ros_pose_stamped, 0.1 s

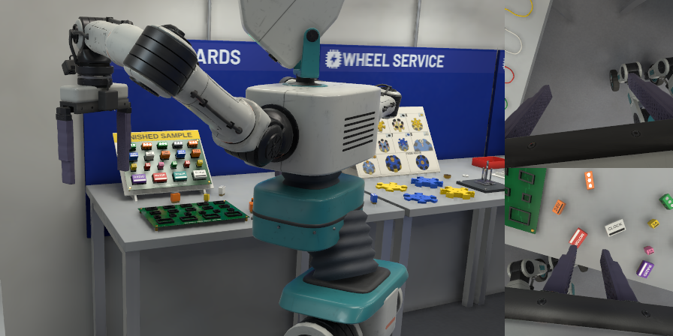R 306 -355 134, 1 1 -100, -40 -92 -1, 40. L 309 391 270, 0 0 -100, 0 -100 0, 128. Base. Camera -524 1145 529, 52 -82 -22, -84 -54 3
right_pose: {position: {x: 0.3057, y: -0.3547, z: 0.1344}, orientation: {x: -0.979, y: 0.202, z: -0.002, w: 0.004}}
right_gripper: {position: 0.0399}
left_pose: {position: {x: 0.3087, y: 0.3912, z: 0.2696}, orientation: {x: 1.000, y: 0.001, z: 0.001, w: 0.001}}
left_gripper: {position: 0.1280}
base: {forward: 0.0000, left: 0.0000, turn_left: 0.000}

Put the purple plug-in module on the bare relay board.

right_pose: {position: {x: 0.2660, y: -0.4012, z: 0.1054}, orientation: {x: -0.973, y: 0.232, z: 0.000, w: 0.000}}
left_pose: {position: {x: 0.3088, y: 0.3912, z: 0.2696}, orientation: {x: 1.000, y: 0.001, z: 0.001, w: 0.000}}
